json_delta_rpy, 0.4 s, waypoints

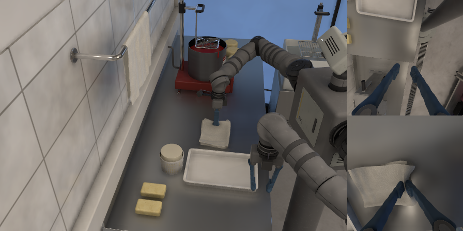R 363 -382 34, 1 0 -100, -27 -96 0, 4. L 359 250 254, 0 0 -100, -95 30 0, 33. Camera 731 1034 1168, -9 -80 -60, -99 12 -2

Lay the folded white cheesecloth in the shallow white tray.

{"right": {"position": {"x": 18.1, "y": 93.1, "z": 129.1}, "rotation": {"roll": 0.0, "pitch": 0.4, "yaw": 22.6}, "grip": 0.03}}
